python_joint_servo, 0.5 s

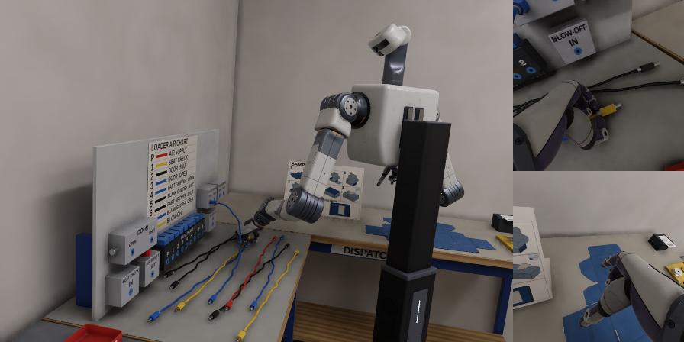R joints -16 23 18 130 -5 -93 83, 390 -460 228, 36 4 -93, 10 -99 0, 72, tips 15 -12 123, 15 105 124, 6 43 74, -10 40 66, -22 39 60. L joints -11 26 -16 93 -12 -44 86, 459 301 -4, 25 -26 -93, -72 -70 0, 8, tips 17 -30 106, 18 -63 107, 6 -43 74, -10 -40 66, -21 -39 59. Torso joints 937. Base. Camera -927 1198 574, 82 -55 -16, -54 -84 7
right.servo_j([-0.272, 0.402, 0.321, 2.263, -0.094, -1.624, 1.450])
right.gripper.move(0.072)
right.move_thumb(0.015, -0.012, 0.123)
right.move_index(0.015, 0.105, 0.124)
right.move_middle(0.006, 0.043, 0.074)
right.move_ring(-0.010, 0.040, 0.066)
right.move_little(-0.022, 0.039, 0.060)
left.servo_j([-0.186, 0.453, -0.287, 1.624, -0.204, -0.775, 1.498])
left.gripper.move(0.008)
left.move_thumb(0.017, -0.030, 0.106)
left.move_index(0.018, -0.063, 0.107)
left.move_middle(0.006, -0.043, 0.074)
left.move_ring(-0.010, -0.040, 0.066)
left.move_little(-0.021, -0.039, 0.059)
torso.move(0.937)
base.move(0.000, 0.000, 0.000)

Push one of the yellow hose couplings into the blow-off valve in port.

right.servo_j([-0.270, 0.402, 0.320, 2.263, -0.094, -1.625, 1.450])
right.move_index(0.015, 0.106, 0.124)
left.servo_j([-0.186, 0.452, -0.287, 1.621, -0.206, -0.775, 1.499])
left.gripper.move(0.010)
left.move_thumb(0.017, -0.028, 0.107)
left.move_index(0.017, -0.066, 0.109)
